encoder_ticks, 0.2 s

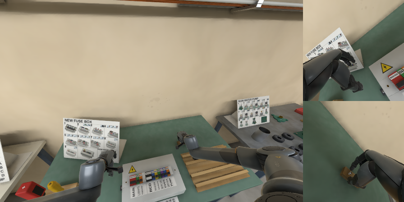R joints 27 65 -74 86 -4 -35 91, 561 -380 875, 9 -20 -98, 99 -7 10, 10, tips 17 25 123, 25 61 124, 6 44 74, -13 40 66. L joints 41 67 -83 135 9 -71 94, 437 120 1023, 0 0 -100, -100 3 0, 70, tips 17 -4 124, 28 -90 125, 6 -90 125, -16 -90 121. Torso joints 843. Base. Head -14 34. Camera 136 -22 1616, 80 -20 -56, -25 -97 0
2353,2786,1208,3021,1997,1650,3080,10,17,25,123,25,61,124,6,44,74,-13,40,66,2513,2807,1102,3583,2150,1238,3115,70,17,-4,124,28,-90,125,6,-90,125,-16,-90,121,843,0,0,2048,1885,2439

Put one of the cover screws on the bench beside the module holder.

2351,2782,1209,3015,1993,1652,3082,5,17,31,122,25,58,123,6,44,72,-13,40,65,2513,2807,1102,3583,2150,1238,3115,70,17,-3,124,27,-90,125,6,-90,125,-17,-90,121,843,0,0,2048,1885,2438
